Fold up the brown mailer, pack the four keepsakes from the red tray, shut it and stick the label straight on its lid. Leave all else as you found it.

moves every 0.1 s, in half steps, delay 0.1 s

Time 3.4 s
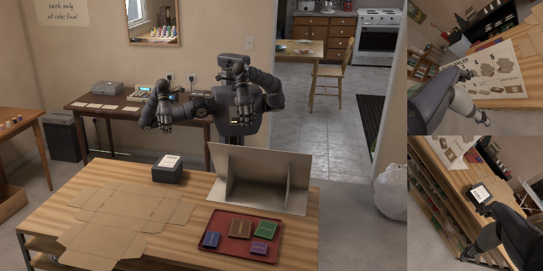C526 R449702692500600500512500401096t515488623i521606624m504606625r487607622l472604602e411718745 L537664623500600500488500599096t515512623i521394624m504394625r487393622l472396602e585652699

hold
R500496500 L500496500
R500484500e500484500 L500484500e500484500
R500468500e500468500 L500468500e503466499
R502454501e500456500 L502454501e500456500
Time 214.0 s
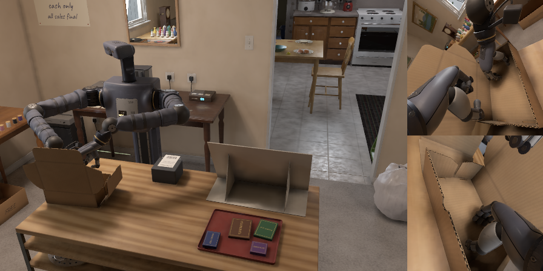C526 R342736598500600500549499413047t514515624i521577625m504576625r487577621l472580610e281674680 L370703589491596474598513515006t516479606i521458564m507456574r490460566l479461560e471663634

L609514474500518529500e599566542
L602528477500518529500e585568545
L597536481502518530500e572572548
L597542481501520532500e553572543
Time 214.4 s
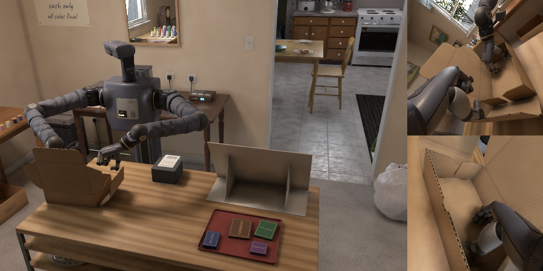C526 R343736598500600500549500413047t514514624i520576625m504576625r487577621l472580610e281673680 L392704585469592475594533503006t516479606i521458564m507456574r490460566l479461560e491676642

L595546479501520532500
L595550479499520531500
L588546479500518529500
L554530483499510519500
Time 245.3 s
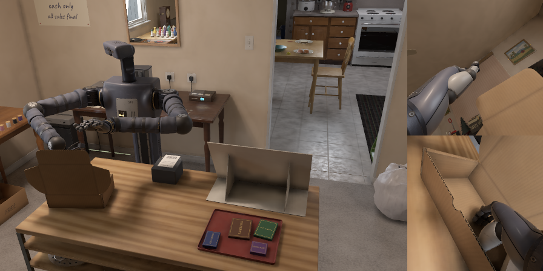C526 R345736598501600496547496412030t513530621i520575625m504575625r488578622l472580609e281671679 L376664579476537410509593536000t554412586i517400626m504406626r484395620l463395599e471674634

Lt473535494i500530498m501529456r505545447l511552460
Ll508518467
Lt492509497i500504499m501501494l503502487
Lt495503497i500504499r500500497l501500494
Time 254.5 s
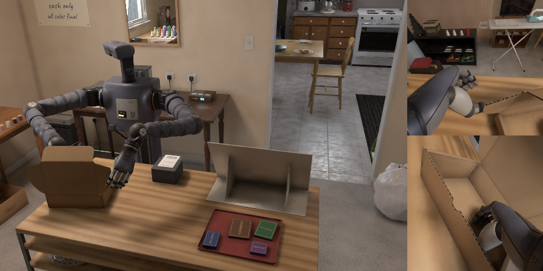C526 R345736598502600497547496412030t514530621i520575625m504575625r488578622l472580609e282671679 L402699559445583495492500600041t514481624i521425625m504425625r488424622l472422610e485677639

L474512550500500522500
L466508537499500526500
L459504526498502528500t503504501
L457502517498502528500t504505501
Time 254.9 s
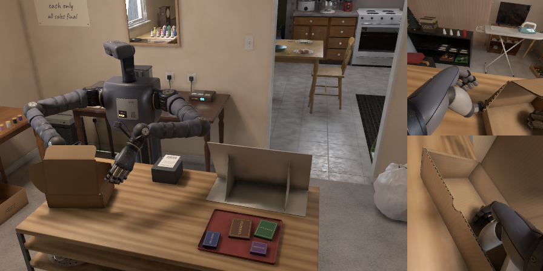C526 R345736598501600497547496412030t513529621i520575625m504575625r488578622l472580609e281671679 L397700570433574494491501600039t513479624i521425625m504425625r488424622l472422610e492683643

L453502505499500526500e491520499
L452502492501500524500
L455504482499500523500t504504500
L461506476499500519500
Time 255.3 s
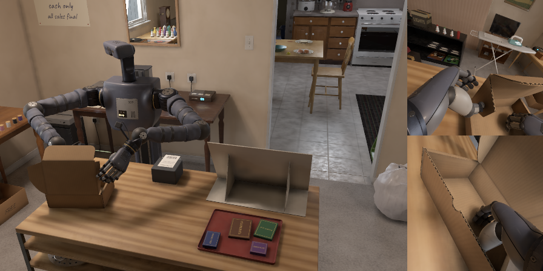C526 R345736598501600497547496412030t513529621i520575625m504575625r488578622l472580609e282671679 L388698573420559494492500600041t514481624i521425625m504425625r488424622l472422610e490687643

L476504479499498512500t503502500
hold
hold
Lt502499500
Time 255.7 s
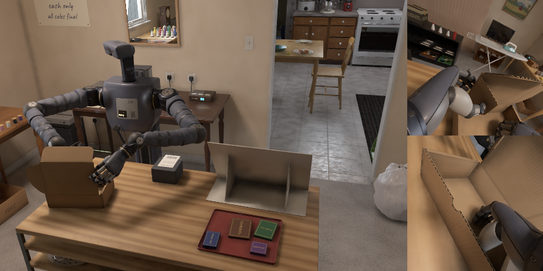C526 R345736598501600497547496412030t513529621i520575625m504575625r488578622l472580609e282671679 L382698570414551493492500600044t516484624i521425625m504425625r488424622l472422610e487691642

L494506494t500496500i500504500m500504500r500505500l501502500
L479508491501500503500t499495500l501503500
L466510487500500507500t499495500i500504500m500504500r500506500
L462510477499500512500t499501500i500504500m500504500r500506500l500503500
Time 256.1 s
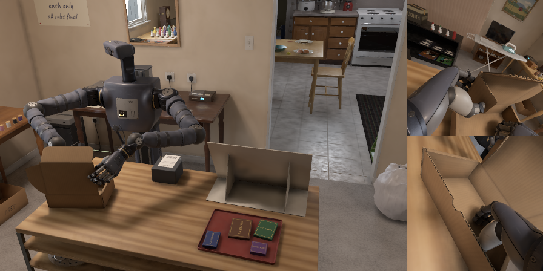C526 R345736598501600496547496412030t513529621i520575625m504575625r488578622l472580609e282671679 L380698570414550493492500600037t515481624i521429625m504428625r488429622l473425610e486691642

L468510469499500512500t500502500i500504500m500504500r500506500l500503500
L476512467499500512500i500504500m500504500r500506500l500503500
L483512472501498510500i500504500m500504500r500506500l500504500
L489512476i500504500m500504500r500506500l500504500
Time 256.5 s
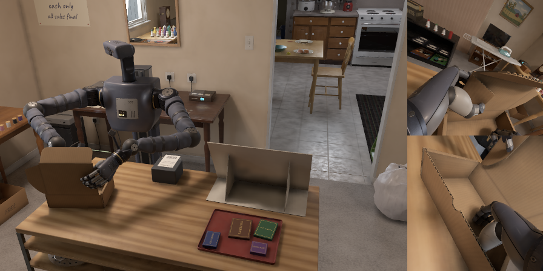C526 R345736598501600497547496412030t513530621i520575625m504575625r488578622l472580609e282671679 L374700565410542493492500600035t515483624i521434625m504433625r488436622l473428610e480695640

L495510482i500505500m500504500r500506500l500505500
L499508487500500500500i500505500m500504500r500506500l500505500
L498506492i500505500m500504500r500506500l500506500
Li500505500m500504500r500506499l500506499
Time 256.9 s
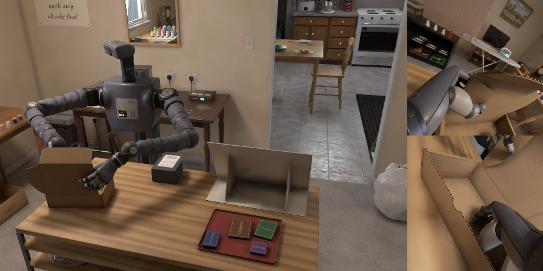C526 R345736598501600496547496412030t513530621i520575625m504575625r488578622l472580609e282671679 L373700563409541493492500600030t515484624i521440625m504438625r488444622l472435610e477696639

Li500505500m500504500l500506499
Li500505500m500505500r500502500l500506500
Li500505500m500505500
Li500505500m500505500l500505500
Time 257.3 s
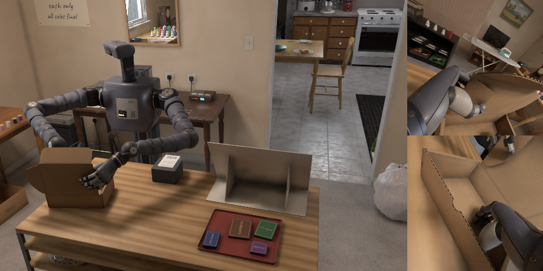C526 R345736598501600496547496412030t513530621i520575625m504575625r488578622l472580609e282671679 L373700563409541493492500600024t515484624i521446626m504444625r488449622l472442609e477696639

Lm500505500l500504500
Lt500489499i500503498m500500499r500503500l500505500
Lt501478496i499507496m500501498
Lt502467491i499512494m501504497
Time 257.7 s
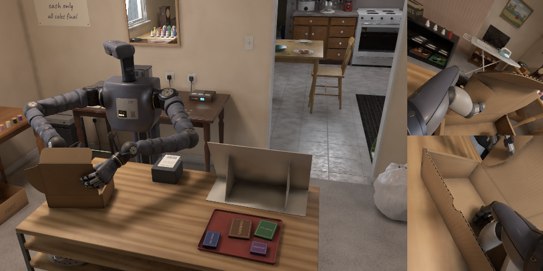C526 R345736598501600496547496412030t513530621i520575625m504575625r488578622l472580609e282671679 L373700563409541493492500600014t516479624i521452624m504448624r488451622l472448609e477696639

Lt503467488i499513493m501506497
Lt502472490i498516492
Lt502470488i497522489m500508497r501506497l500502500
L502502497t501478493i499514494m500506498r501504498l500501500
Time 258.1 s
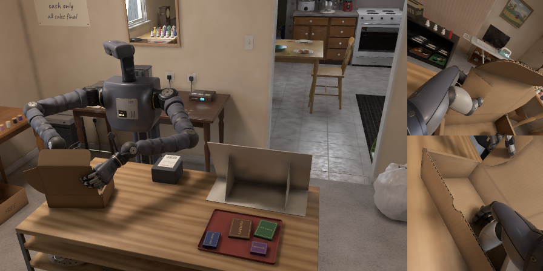C526 R345736598501600496547496412030t513530621i520575625m504575625r488578622l472580609e282671679 L373700563409541493492500600005t516471623i521451625m505451623r488451622l472449609e477696639

L512496511500500493500t500493498i499504498m500501499r500501500e519486503
L528494523501500488500t501500500i501498500m500498500r500498500l500498500e536478507
L553490526502500487500t501501499i502496500m500497499r500497500l500497500
L568490524504500483500t501502499i501495500m500496499r500497499l501498499
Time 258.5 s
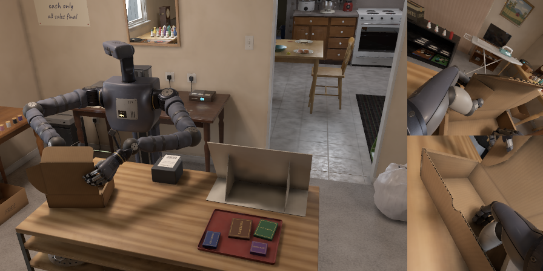C526 R345736598502600497547496412030t514530621i520575625m504575625r488578622l472580609e282671679 L377699567411545493492501600008t516473624i520451624m505450623r487449623l471447610e481694640

L572484512505500474500t500503499i501494500m500494500r500497499l501496499
L566480506503500466500t500511501i501485501m500485501r500482498l500482500
L558484514503502463500t499515501i500480500m500481501r500477500l500475500
R497542508 L547494531503506463500t499509501i500480501m500484502r501484500l500481500
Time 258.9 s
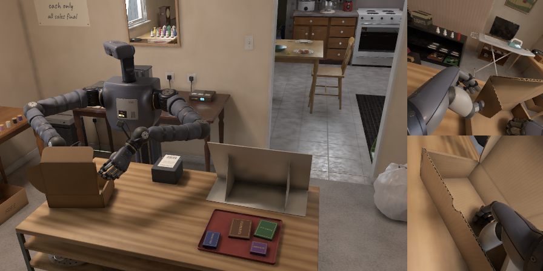C526 R345736598501600497547496412030t513529621i520575625m504575625r488578622l472580609e281671679 L392695571422562493491501600029t516481624i521438625m504437624r487435622l472435610e491686643

R498520503 L525506545503506463500t500501500m500489501r501491500l500489499
R496494495 L502516559501506462500l500496500
R496468481 L484522571501506462500t500498500e493472493
R492444473501502498500 L475522577500506464500
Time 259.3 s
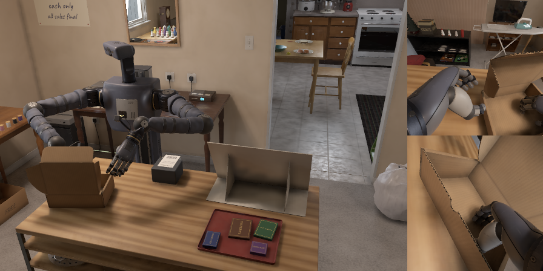C526 R345735597500600500547500412042t515520624i521576625m504577625r488578622l472580609e282671679 L397698582441581496496501600048t515486624i521422626m504422625r488422622l472419609e495680645

R478430486498514492500t500498500 L471522577500504464500
R464432500497524486500e472472532 L463528569502504465500
R456438504497530483500e468472537 L450532560502506465500
R460448507498530482500 L438536550500506464500
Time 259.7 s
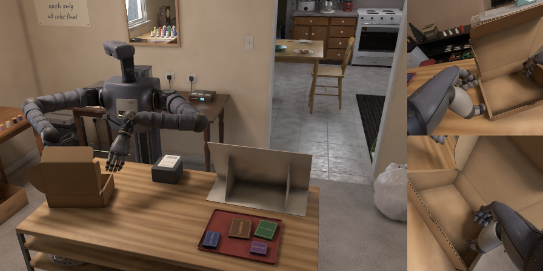C526 R340721594507600498536495407045t515517624i521577625m504577625r488578622l472580609e280665681 L392703598463593498499502600048t515485624i521422626m504422625r488422622l472419609e489675641

R462454506496530481500 L426538539500506464500
R463456504495530482500 L418540532502506465500
R462456506498530482500 L418546529501504467500e378486474
R461450508498530482500 L428552524500504471500
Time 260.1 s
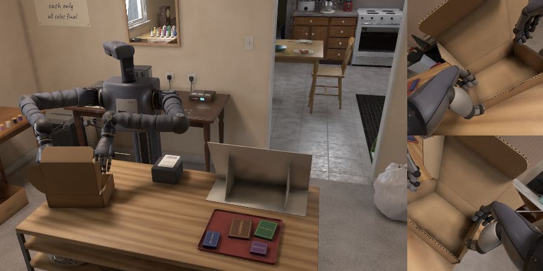C526 R332711595520598492513489401045t515517624i521577625m504577625r488578622l472580609e274662689 L377712606489599499504501600048t515485624i521422626m504422625r488422622l472419609e468672633

R457442507498530482500e477484538 L457556514501502481500
R460440507497528483500e480478537 L484554506
R475464505498516492500e488490521 L499546502
Re497502505 L502534501
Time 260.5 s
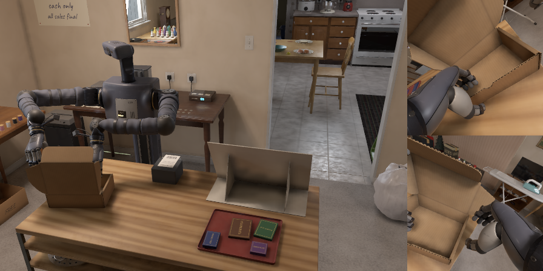C526 R323699597530594484491487401045t515517624i521577625m504577625r488578622l472580609e269659697 L369724609501600500505500600048t515485624i521422626m504422625r488422622l472419609e452673631

R501502498500500500500 L500516500
hold
L500500500
hold
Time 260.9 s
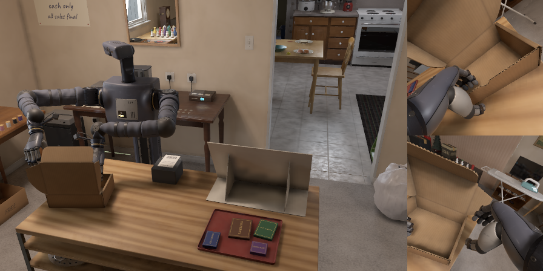C526 R323699596530594484490487401045t515517624i521577625m504577625r488578622l472580609e269660697 L369727609500600499505501600048t515485624i521422626m504422625r488422622l472419609e452676631

hold
hold
L501498503
L501496506
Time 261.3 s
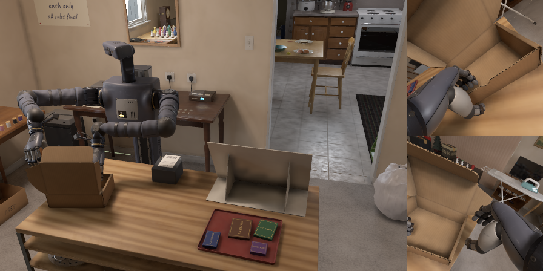C526 R323699597530594484490487401045t515517624i521577625m504577625r488578622l472580609e269660697 L369727609500600499505501600048t515485624i521422626m504422625r488422622l472419609e452676631

L502494504
hold
L500500500
hold
Lt500499500i500501500r500501500
Lt500495500i500505500m500505500r500505500l500504500
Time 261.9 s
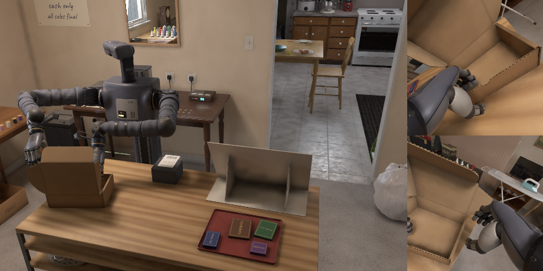C526 R323699597530594484490487401045t515517624i521577625m504577625r488578622l472580609e269660697 L369726609500600499505501600048t515485624i521422626m504422625r488422622l472419609e452675631

hold
Lt500496500i500506500m500504500r500506500l500504500
Lt500496500i500506500m500504500r500506500l500504500
Li500506500m500504500r500506500l500504500
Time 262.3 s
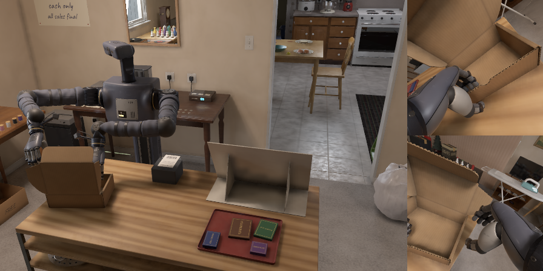C526 R323699597530594484490487401045t515517624i521577625m504577625r488578622l472580609e269660697 L369726609500600499505501600037t515480624i521429626m505427625r488428622l472424609e452675631

Lt500497500i500506500m499504500r500506500l500504500
Lt500497500i500506500m499504500r500506500l500505500
Lt500496500i500506499m500504500r500506500l500505500
Li500506499m500505500r500506500l500505500
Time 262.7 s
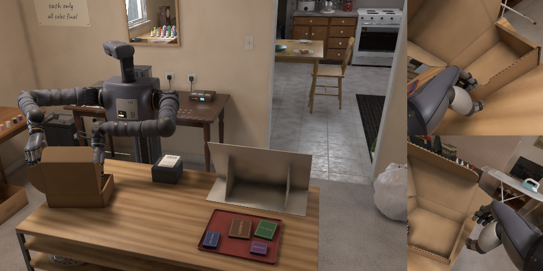C526 R323699597530594484490487401045t515517624i521577625m504577625r488578622l472580609e269660697 L369726609500600499505501600027t515476624i521437626m504433625r488436622l472430609e452675631

Lt500496500i500505500m500504500r500506499l500505500
Lt500496500m500505500r500506499l500505500
Lt499496500i500504500m500505500r500505500l500506500
Lt499496500i500505500m500505500r500504500l500506500
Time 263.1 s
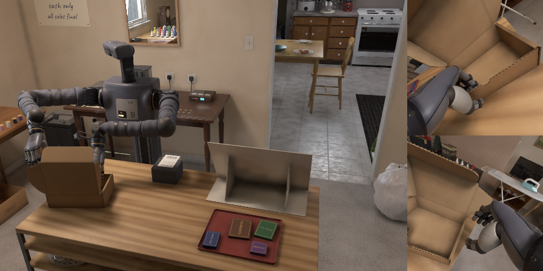C526 R323699597530594484490487401045t515517624i521577625m504577625r488578622l472580609e269660697 L369726609500600499505501600016t516472624i521442625m504439625r488443621l472436609e452675631

Lt500496500i500505500m500505500r499500500l500506500
Lt500496500i500505500m500505500r500499500l500506500
Lt500495500i500502500m500505500l500506500
Lt500495500i500500499m500505500
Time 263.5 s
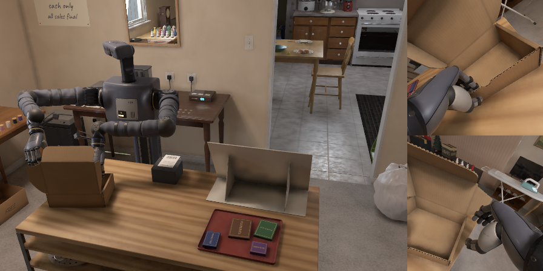C526 R323699597530594484490487401045t515517624i521577625m504577625r488578622l472580609e269660697 L369726609500600499505501600005t515467624i521447626m504445625r488444622l472444610e452675631

Lt500495500i500499500m500504500
Lt500497500
Lt501487496i499508498m500503498r500502499l500504500
Lt503475489i499515494m501507496r500503499
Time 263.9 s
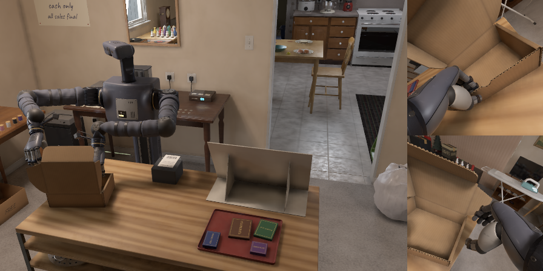C526 R323699597530594484490487401045t515517624i521577625m504577625r488578622l472580609e269660697 L369726609500600499505501600001t515463625i521447626m504448626r488444622l472447610e452675631

Lt504468483i498518491m501509494r500504498
L508500498500502500500l501503499
L518498498500504500500t504468484i496519491m501511495
L532500495500504500500
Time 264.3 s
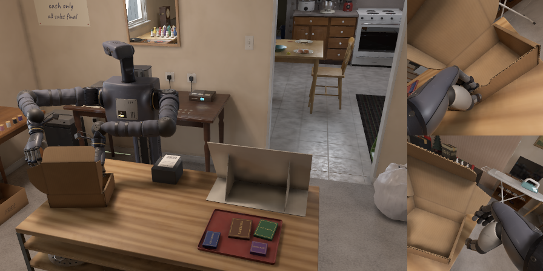C526 R323699597530594484490487401045t515517624i521577625m504577625r488578622l472580609e269660697 L370726609500600499506501600000t516461623i523449625m504449625r488448620l472450610e453675631

L546502492500506500500t503469484l501502499
L554502488500508500500
L559502487500510500500
L562502486500510500500
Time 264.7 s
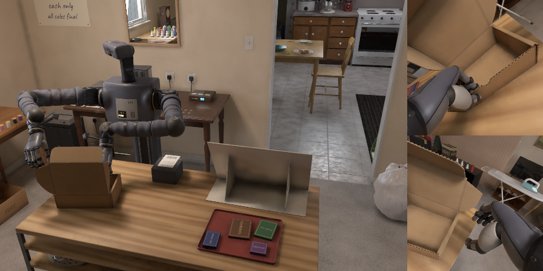C526 R323699597530594484490487401045t515517624i521577625m504577625r488578622l472580609e269660697 L380726607500600499512501599000t516461624i522449626m505449625r488448620l473451609e463676632

L564500487500510500500
L561500488500510500500e568494521
L558500488500510500500e564494523
L558500488500510500500e560494526
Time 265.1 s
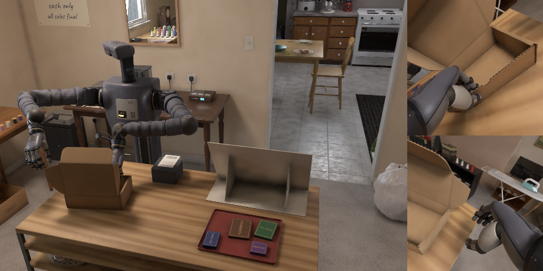C526 R323699597530594484490487401045t515517624i521577625m504577625r488578622l472580609e269660697 L393726604500600499519501598000t516461624i522449626m505449625r488448620l473451609e477676636

L561500488502510501500
L561498488500508500500
L557498487500508500500
L544498491500508500500
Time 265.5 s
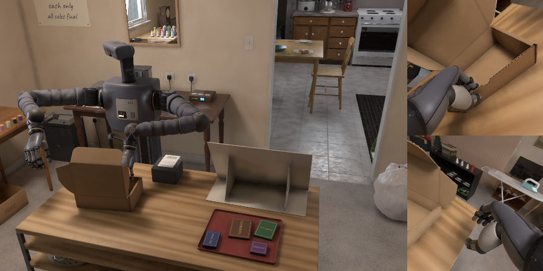C526 R323699597530594484490487401045t515517624i521577625m504577625r488578622l472580609e269660697 L406726602500600499526501597000t516461624i522449626m505449625r488448620l473451609e491675642

L533498493500506500500
L519500496
L508500498
L503500499501500498500
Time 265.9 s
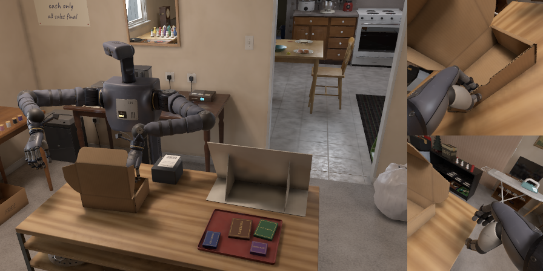C526 R323699597530594484490487401045t515517624i521577625m504577625r488578622l472580609e269660697 L412726600499600499530501595000t516461624i522449626m505449625r488448620l473451609e498675646

hold
Ri500499500m500499500r500499500 L500498500500500500500t503470486m500510494l502501500
R507500490501502498500t500503500i500498500r500498500l500497500 L499500502t501485494i499510496m500505497l501500500
R516498472501504496500t500508499i500496499m500498499r500498500 L501500503t500501500i500499500m499500500l499500500
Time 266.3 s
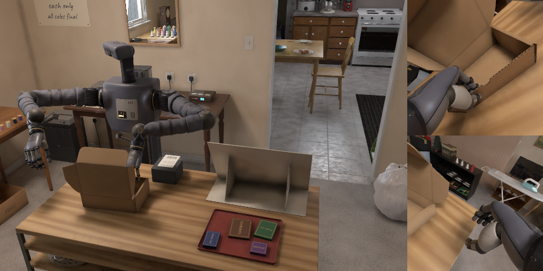C526 R323699596530594484490487401044t515517624i521576625m504577625r488578622l472580609e269660697 L412726600500600499530501595000t516461624i522449626m505449625r488448620l473451609e498675647

R522498460502506494500t500503500i500498500m500499500 L502498504t500501500i500498500m500498500r500498500l499498500
R524500456503508492500t500498500i500501500e526490465 L503492502t500502500i500497500m500497500r500496500l500497500
R525502459503508492500t500496501e527494463 L500470500t500503500i500497500m501496500r500495500l500495500
R522500460501508491500i500501500e527502463 L498442499t499508500i500490500m500490500r500491501l499489500
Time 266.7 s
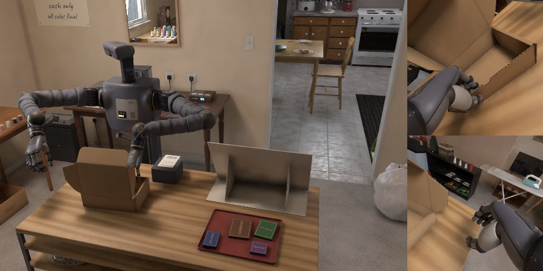C526 R328699588534593485485489402040t515520624i521575625m504576625r488576622l472577609e273659690 L412724601500600499530501595003t516464624i522445626m505446625r488446620l473449609e498675647

R521500461502510489500e528502466 L498446484500508500500t499516500i499485500m500485500r500485502l499479500
R522500460502510489500 L499474466501520498500t499516500i499482500m499482500r500482502l500483501
R525498459502510489500 L501500455501528498500t500510500r500489501l500489500
R527500460502510489500 L500516457500532500500r500494500l501492499
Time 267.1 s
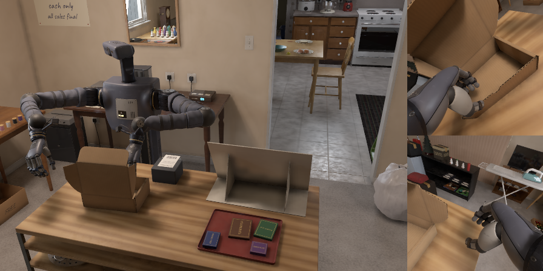C526 R333698579540590484478492403042t515518625i521575625m504575625r488576622l472577609e279659683 L412716596501600500539500592037t515480624i521428626m505428626r488428622l472429610e498671647

R524500461502510489500 L497528464499532502500
R522498460502510489500 L494536469499530502500l500497500
R522498460501508491500 L489550469500528500500
R525498459503508492500 L488566468500526500500e482520488
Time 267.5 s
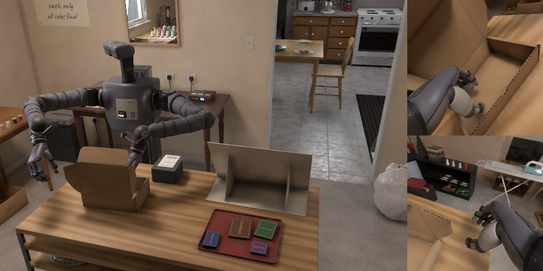C526 R339698571546587483471497404042t515518625i521575625m504575625r488576622l472577609e286661676 L411722588500600500559500581042t515482624i521424626m505425626r488425622l473422609e497674646

R525500459503508492500 L489564476500520500500
R525500459502508494500 L497548491
R527500482500504493500 L500534500
R528498516498502492500 L501532503
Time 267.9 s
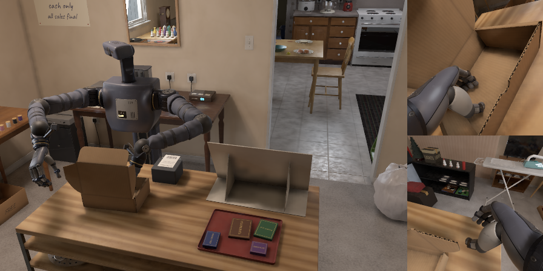C526 R344698562549585482466500406042t515518625i521575625m504575625r488576622l472577609e295662669 L409735584500600500568500574042t515482624i521424626m505425626r488424622l472423609e494678644

R527500547495502489500e462490528 L501530503
R529504558493500486500e453492534 L502542504i500499500
R533508548493500481500 L502548504
R539510531492500476500 Lt501499501
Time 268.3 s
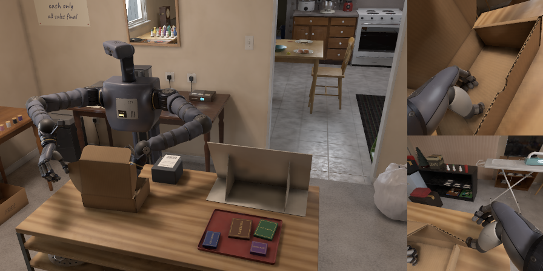C526 R350698572557579478465499406040t514520624i521575625m504575625r488576622l472577609e290661673 L409736584500600498567501574042t514482624i521426625m504425625r488424622l472423609e494680644

R544508517492498473500 Lm499500500
R546504507492498473500t503497500
R545502497493500474500 Lt503498501
R547502488494500477500 Li501498500m500499500
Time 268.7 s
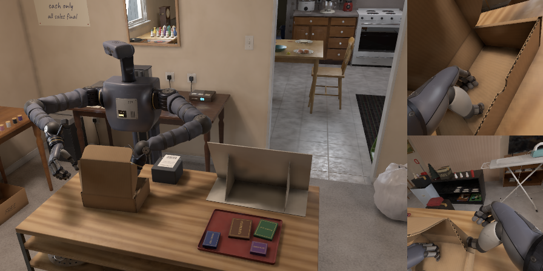C526 R359698576571566473465499406039t513521624i521575625m504575625r488576622l472577609e285666676 L409736584500600499567501574042t513483624i520426625m504425625r488424622l472423609e493680644

R545502475493500478500t504495501
R540504465493500481500e523524479
R527504467496500485500t505495501e519516482 Li501499500
R512504479e510506492 Lt502495500i500502500m500501500
